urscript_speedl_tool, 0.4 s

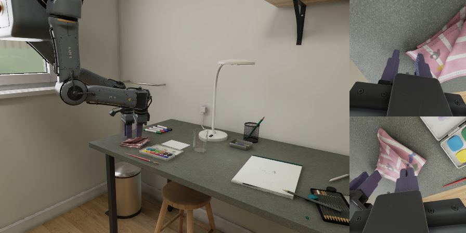R -179 380 1198, -12 97 23, 34 26 -90, 2. L -254 420 1306, -1 100 0, 44 0 -90, 32. Base. Camera 1199, 0 23 97, 100 -1 0

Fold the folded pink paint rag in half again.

speedl(in_tool([0.000, 0.000, 0.000, 0.00, 0.00, 0.00]), a=5) # right
rq_move(254) # right
speedl(in_tool([0.004, 0.002, 0.037, 0.00, 0.00, 0.00]), a=5) # left
rq_move(168) # left
set_base([0.000, 0.000, 0.000])
